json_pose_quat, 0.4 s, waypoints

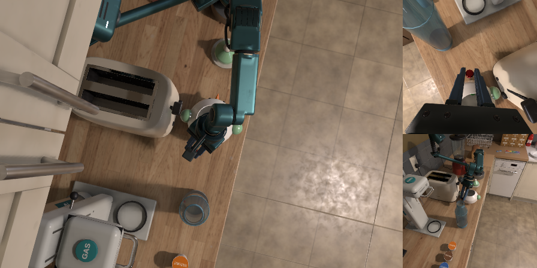R 324 -345 107, 11 -39 -92, -97 -25 0, 20. Camera 355 -339 1019, -6 4 -100, 52 86 0
{"arm": {"position": [0.324, -0.345, 0.107], "rotation": [0.124, 0.774, -0.599, 0.164], "gripper": 0.020}}

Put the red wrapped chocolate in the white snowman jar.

{"arm": {"position": [0.277, -0.244, 0.131], "rotation": [0.032, 0.806, -0.589, 0.044], "gripper": 0.018}}
